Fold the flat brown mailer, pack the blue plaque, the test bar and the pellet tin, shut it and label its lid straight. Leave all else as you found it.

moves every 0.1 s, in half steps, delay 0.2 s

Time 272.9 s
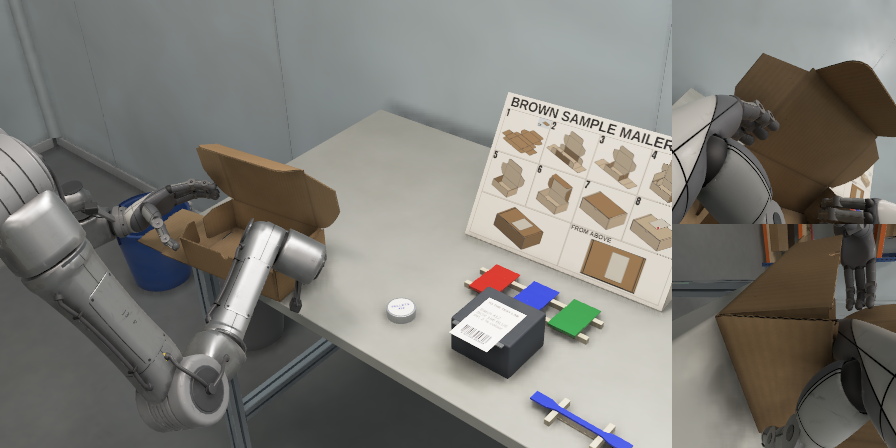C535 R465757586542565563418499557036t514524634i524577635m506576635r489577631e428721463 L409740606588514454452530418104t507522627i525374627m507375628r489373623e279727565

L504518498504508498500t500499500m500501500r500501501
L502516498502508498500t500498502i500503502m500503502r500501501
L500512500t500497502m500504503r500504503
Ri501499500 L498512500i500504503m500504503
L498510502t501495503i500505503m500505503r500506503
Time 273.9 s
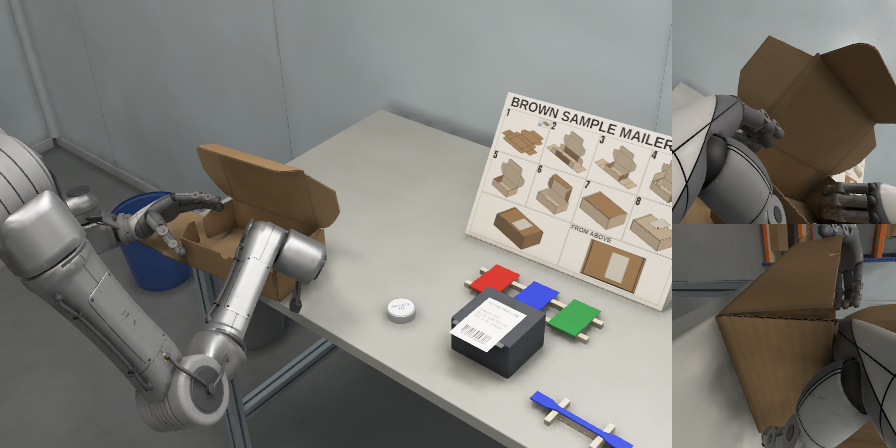C535 R465757586542565563418499557036t514524634i525577635m506576635r489577631e428721463 L410746606585514449448533421104t508512632i525385633m507385634r491383630e285729564

Lt499497501i500501500m499500500r496506502
Lt500488503i500507502m499504501r496502501
Ri500499500 L498506500t500488503m499504501r496507502
Lt499491502m500505501
Lt500493501i500505501m500507500r496510502
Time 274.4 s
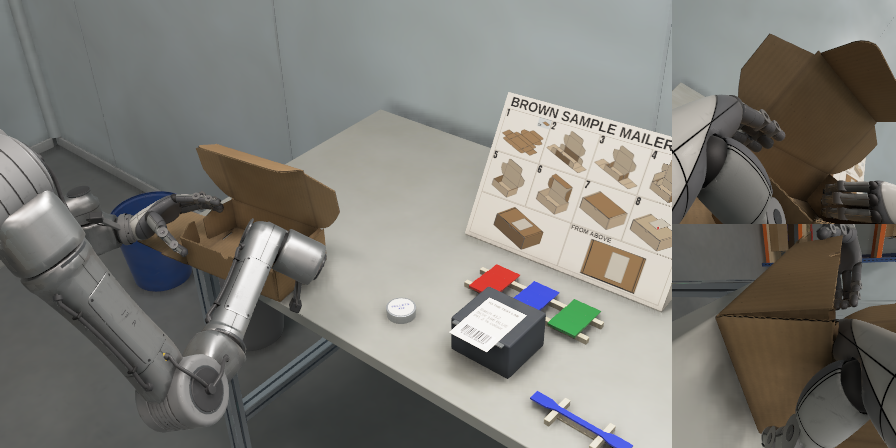C535 R465757586542565563418499557035t514524634i525576636m506576635r489577631e428721464 L410747606585514449448534422104t509508633i525388634m507386634r493384630e285729564

L498506500496500502500t500496501i500502501m499505501r496511502
Lt500498500m499502500
Lt499500500i500498499
R500502500 Lm499499500
R500506500i500500499 Lt499500500i500498499
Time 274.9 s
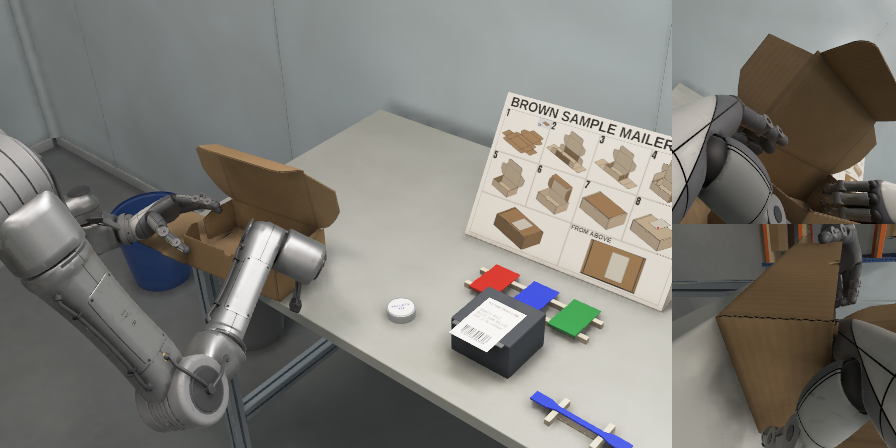C535 R465757586542565563418499557035t514524634i525576636m506576635r489577631e428721464 L410747606585514449447534422094t510504634i525394637m507393635r493389630e285729564

R500508500
R502510498 Li500499500
R502512498 Lt500501500
R502514500i500500501
R502514500
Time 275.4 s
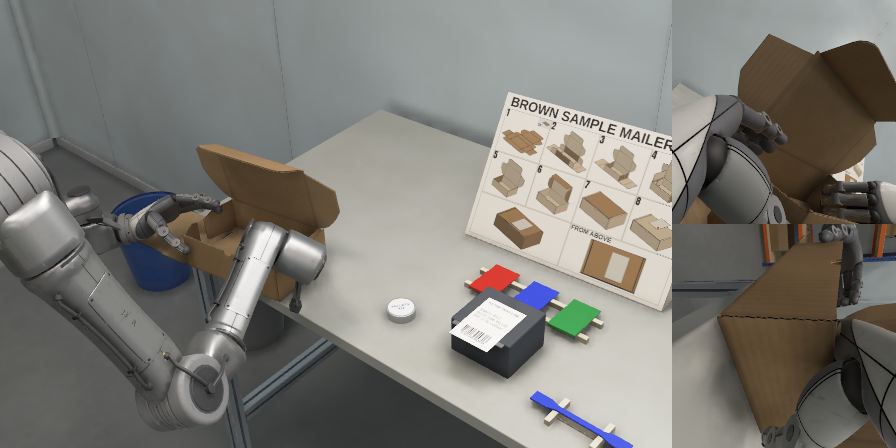C535 R465757586542565563418499557036t514524634i525576635m506576635r489577631e428721464 L410747606585514449447534422096t510505634i525392636m507392635r493389630e285729564

hold
R502512500i500499500
hold
hold
R502508500t501503500i500498500m500498501r500498500
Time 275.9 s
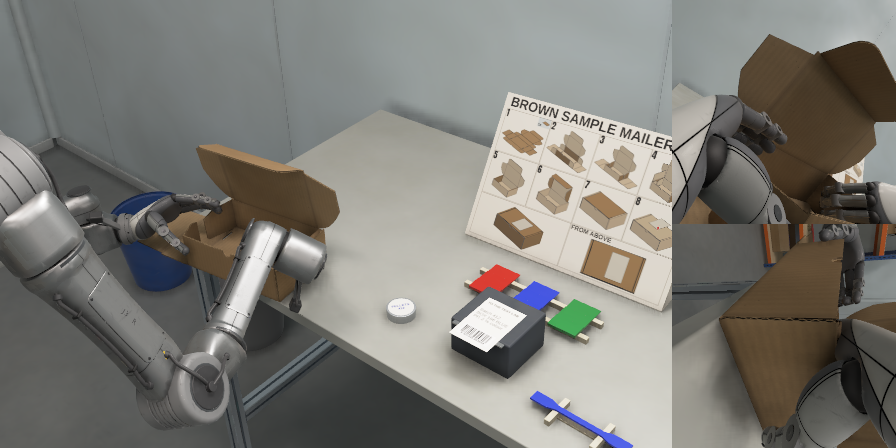C535 R465758585542567562418499557036t514524634i525577636m506576635r489577631e428721464 L410746606585514449447534422098t509506634i525392636m507392635r493389630e285729564

R502504502t500504499i500497499m500499500r500495500
Rt501513497i499492498m500497499r500494500 L498506498
Rt502522494i499487497m500495498
Rt502523492i499486496m500494498
Rt500514495i499490497m500497499
Rt500508498i499494499m500498500r500497500
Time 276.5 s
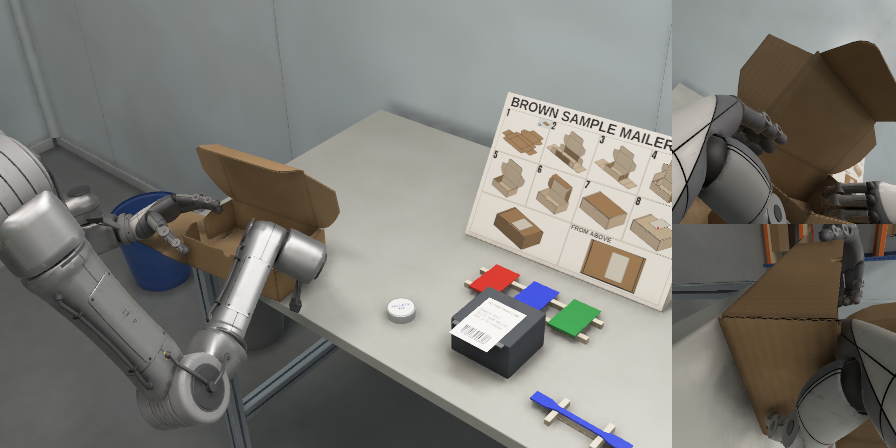C535 R465758586542566562418499557015t517539632i524569634m506572634r489571631e428721464 L410746606585514449447534422098t509506634i525392636m507392635r493389630e285729564

Rt499505499i500496500m500500501
Rt500509497i500494498m500499500
Rt500512496i499493498m500498500
Rt500513495i499492497m500498499
Rt501519493i499488497m500495499r500498500
Rt501522491i499486495m500495498
Rt502523491i498486495m500496499 Lr496507501
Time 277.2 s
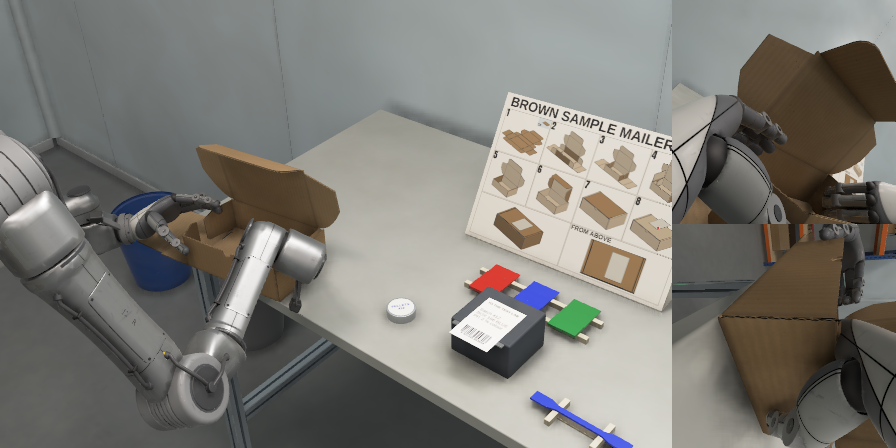C535 R465758586542566562418499557012t517539632i524567634m506568634r489568631e428721464 L410746606585514449447534422098t509506634i525392636m507392635r493389630e285729564

Rt502523490i498485495m500495499r500498500
Rt501522491i498486496r500498500
Rt501520492i499488496m500496499
Rt501517493i499490496m500498499
Rt500514495i499492498m500499500
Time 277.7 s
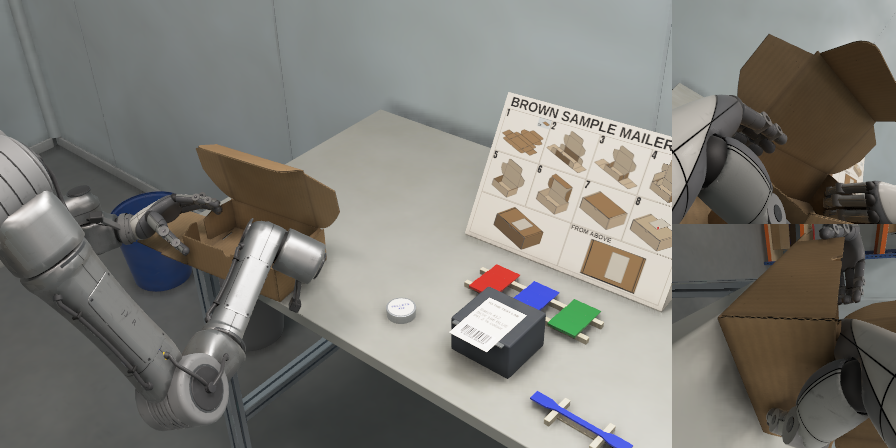C535 R465758586543566561418499558008t517541632i524565634m506565633r489565631e428721464 L410746606585514449447534422098t509506634i525392636m507392635r493391630e285729564

Rt500512496i499494498m499500500
Rt500515495i499493498m500499500
Rt500516494i499492497m500499499
Rt501520492i498490496m500497499
Rt502524489i498487495m500496498
Rt502524489
Rt502526489i498486495m500495499r500497500
Rt502525489i498486495m500495499
Rt502526488r500496499
Rt502525489r500495498
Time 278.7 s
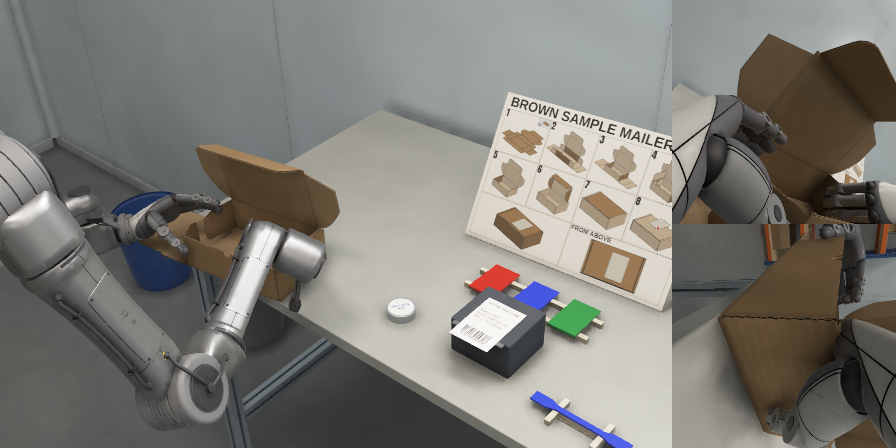C535 R465758585543566561418499558006t517541632i524563634m506564633r489564631e428721464 L410746606585514449447534422098t509507634i525392636m507392635r493391630e285729564

Rt501526488
Rt501526488
Rt501526488r500496499
Rt501526488i499489496
Rt501526488
Rt501526488
R498506502t501526488
R500500502506496502500t501526488
R502494504506496506500t501526488
R502486506506496506500t501526488
R500480504506496506500t501526488m499496498r500495498
R498480502506496506500t501526488i499490496
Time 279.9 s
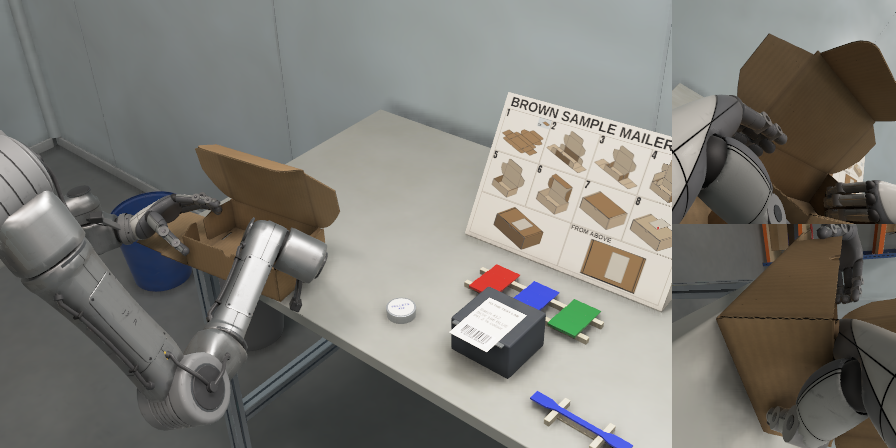C535 R466757586541567562418498558004t517542632i524561634m507563634r489563632e429720464 L410746606585514449447534422098t509507634i525392636m507392635r493391630e285729564

R498484502t501526488
R498484500t501526488m500496498e502500502
R500486500t501526488
R498490498t501526488
Rt500526488
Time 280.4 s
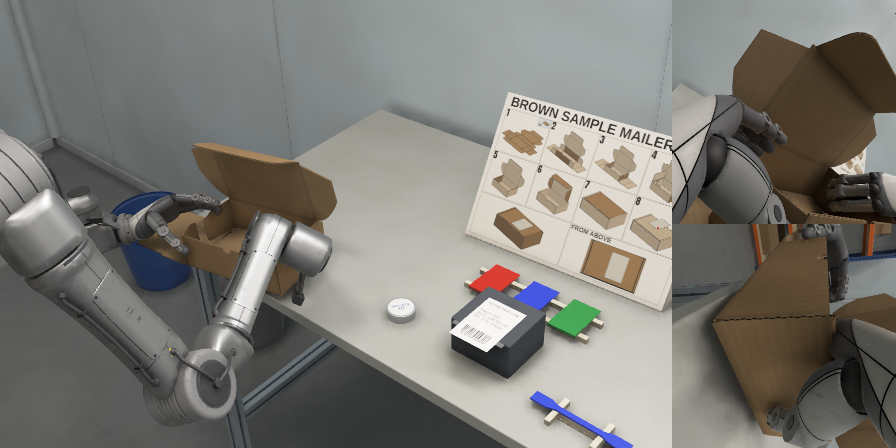C535 R466754587539567563418494557004t517541632i525561634m506563634r489564632e430720465 L410746606585514449448534422098t509507634i525392636m507392635r493392630e285729564

R498496498t500526488
Rt500526488
Rt500526488
Rt500526488i498491497
R498498498t500523490i499493497m500496498
R498502498502498498500t498516494i499497499m500498499r500494498
R498508496502498496500t498512496i500499500m500499500r500495498
R496510496502498496500t497509497i500501500m500501500
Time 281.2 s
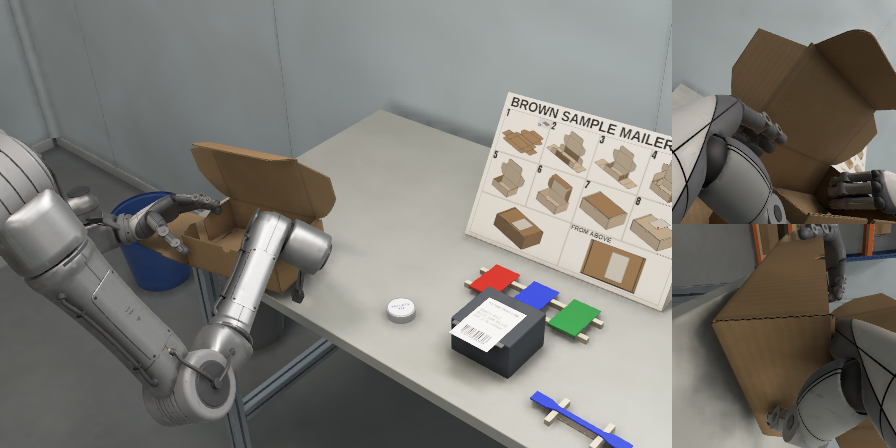C535 R466753587539568563418494557005t517541632i525561634m506563634r489565632e430720465 L410747606585514449448534422098t509507634i525392636m507392635r493392630e285729564

R496512496504498496500t497506498i500501500r500496498
R496514498504498496500t497505498i500501500 L498506500
R494514498502498496500t496504498i500501500m500501500r500498499
R494514498502500494500t500503499i500498499
R494514498t500503499m500500501
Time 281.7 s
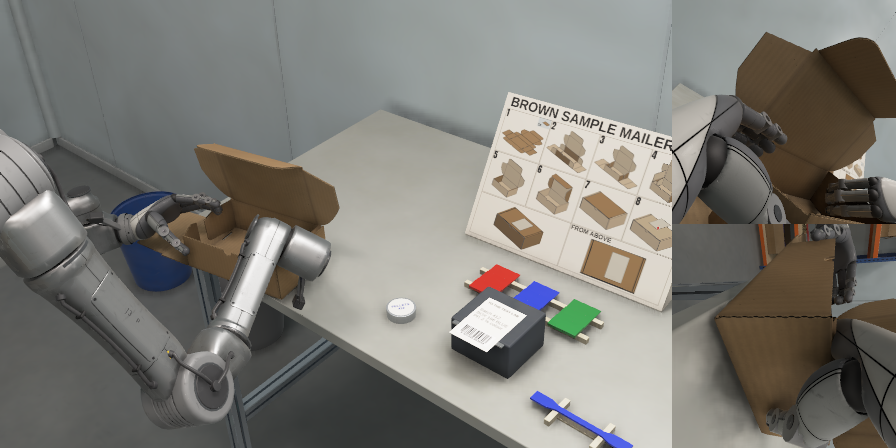C535 R466756586540566563417497556007t517540633i525563635m506565634r489564631e430720464 L410746606585514449448534422098t509507634i525392636m507392635r493392630e285729564

R496514500502500496500t500503500
R496520500i500499500
R496522500
R496524500t500504499i500499500
R496524500t500504499m500499500
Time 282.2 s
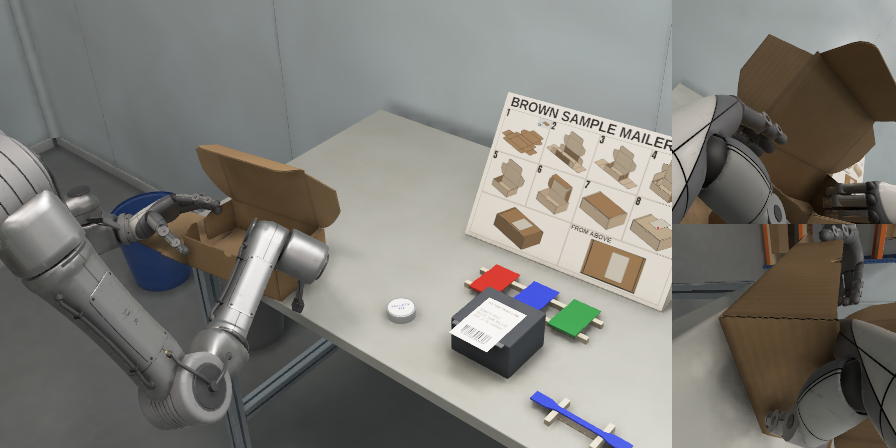C535 R465758586541566563417499556008t517539634i525562634m506565635r489563631e429720464 L410746606585514449447534422098t509507634i525392636m507392635r493392630e285729564

Rt500504499
Rt500504499
Rt500504499
Rt500504499
hold
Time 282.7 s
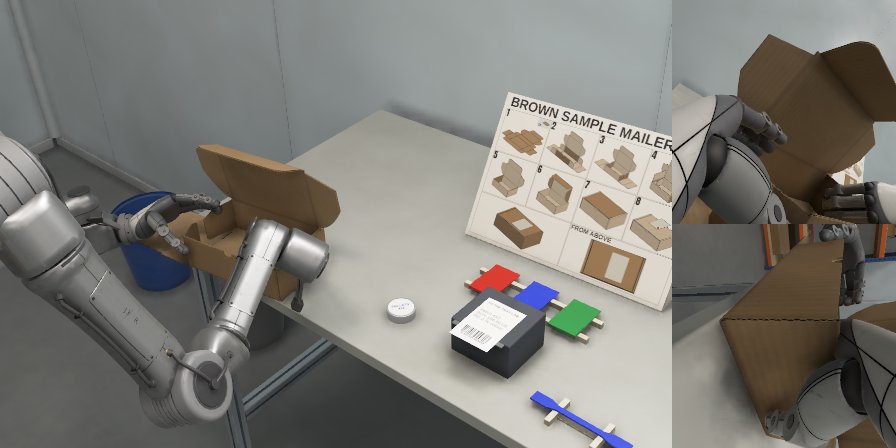C535 R465758586541568561417499556008t517538634i525562634m506564635r489562631e430720465 L410746606585514449447534422098t509507634i525392636m507392635r493392630e285729564

R498518500t500507498i499498500
R500510500t502517494i499493498m500497498r500499500
R500502500t503526489i498488495m500494497r500497499 L498506500t500499500
R500498500t502520492i499491496m500496498r500498499 L498498498t500502499i500497499m500497499r496501501
R500496500t501513496i499494498m500498500 L496488496t500501500i500498500m500498500r496500502
R498494500506498496500t500504499i500498500m500499500r500499500 L492482498t499504499i500495499m500494500r498495501
R498492500t500499500i500499500m500501500r500500501 L488478499t500500501i500500501m500499500r498498501
R498492500504500498500i500500499r500501500 L486478499t500502499i500498499m500497499r498495500
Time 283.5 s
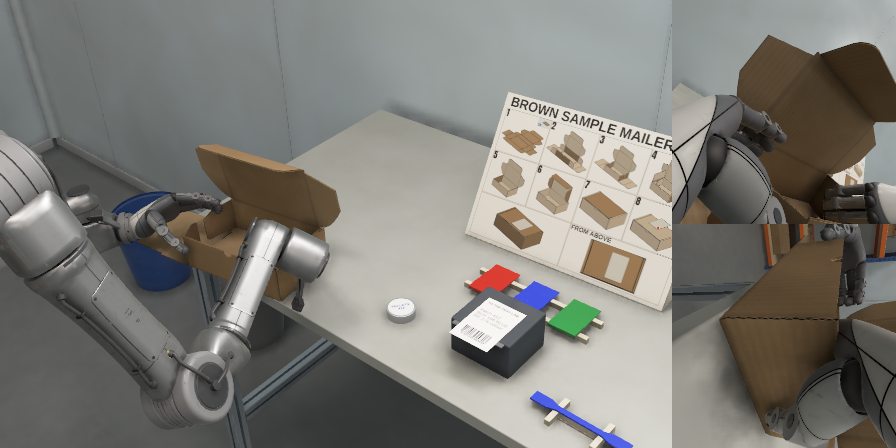C535 R466758586541567562417499556005t517540633i525561634m507562634r489562631e430720464 L410745606585514449447533422102t509508633i525389635m507390635r491391630e284729565

R500492498t500499500i500501500m500501500 L486478497t499506497i500494497m500495497r498494498
Ri500501500m500501500r500502499 L490486499t499509496i500491496m500491496r499491495
R498498498t500498500i500503500m500503500r500503500 L496494500t499510495i500487493m500490494r500490494
Rt499493500i500507500m500507500r500508500 Lt499509496i500488493m499492495r500492495
Ri500507500m500506501 Li500493495r500495497
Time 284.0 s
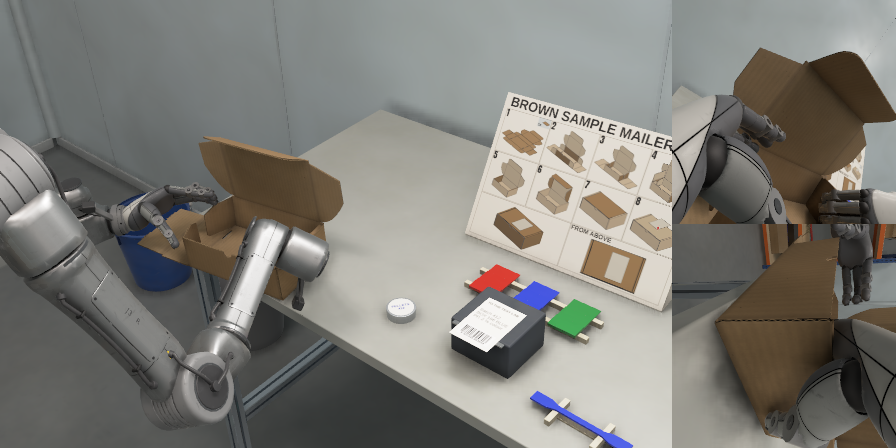C535 R466756586541566563417498556009t516538634i525563635m507564634r489564631e430720464 L407741606585514449447532421104t508515630i525387634m507382632r488382629e279728566

Rt499495500i500505501m500504501 Li500496497
L492498504t500501499
Ri500501500m500501500 L461496526500500502500
R496492496 L433496548498500508500e446480533
R487464483t500499500i500501500m500501500e495502488 L439502553495498516500e437470559
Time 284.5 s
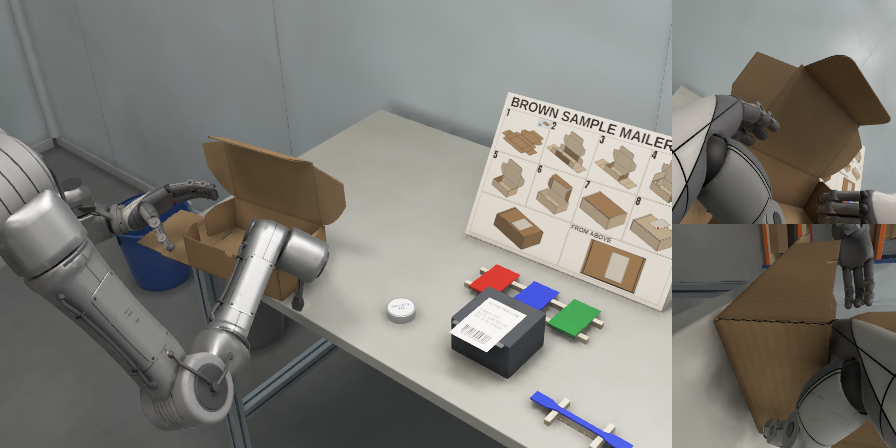C535 R466756586541565563417498556024t515531634i525571636m507570635r489572631e429720464 L407741606585514449447532421104t507524627i525374627m506375627r488374624e279727566

R476434469e494502472 L463512546495496524500
R464422462498500502500e492500470 L484518535494496528500
R456424470496502506500t500498500i500502500m500502500r499503500e491502481 L492520530494496528500
R444446495489506513500t499496500i500504500m500504500r499504500e485508513 L497516526495496526500
R437470523483510521500t500498500i500502500m500502500r500502500e481514547 L499516524494496528500e514510493
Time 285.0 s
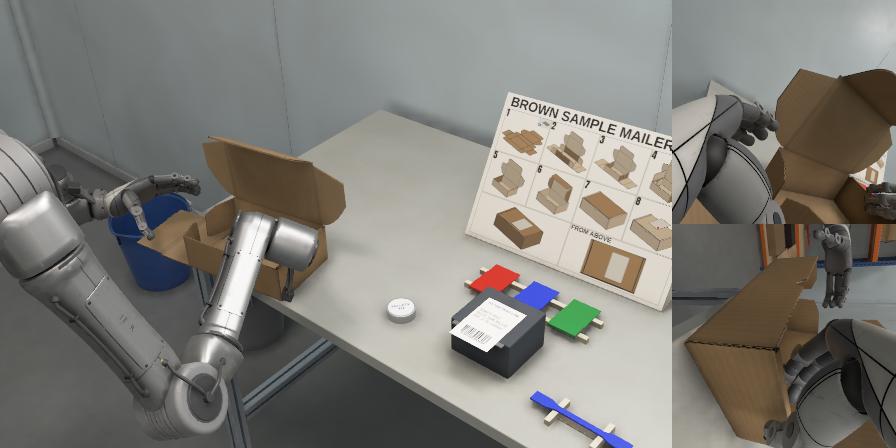C535 R460744580541566563417498556026t515530634i525572635m507572635r489572631e427721457 L395744619582527450444518419104t507524627i525374627m506375627r488373624e263717587

R434486536481510525500t499496500i500504500m500504500r500504500e478514565 L501520524494496528500e532526468
R440498539483510525500t500498500i500502500m500502500r500502500 L501522524495496526500e536526472
R462528536487508517500t499495500i500505500m500505500r500505500 L499514514497496518500e525516483
R488562531493504510500t500498500i500501500m500501500r500501500
R506582528498502504500t499496500i500504500m500504500r500504500
